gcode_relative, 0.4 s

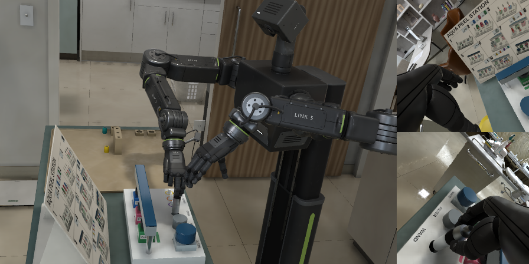R 422 121 122, 0 0 -100, 22 98 0, 15, tips 13 24 104, 20 53 105, 6 51 105, -8 36 47, -18 35 43. L 453 344 289, 0 0 -100, -100 0 0, 81, tips 13 10 103, 18 -89 104, 3 -90 105, -11 -90 102, -24 -88 86. Base. Camera 941 1240 836, -42 -82 -39, -91 41 11

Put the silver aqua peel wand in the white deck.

T1 G91 G1 X0.4 Y0.0 Z-3.7 A0.7 B0.8 C0.0 S0.5
T1 M100 (middle) -1.0 1.3 0.9
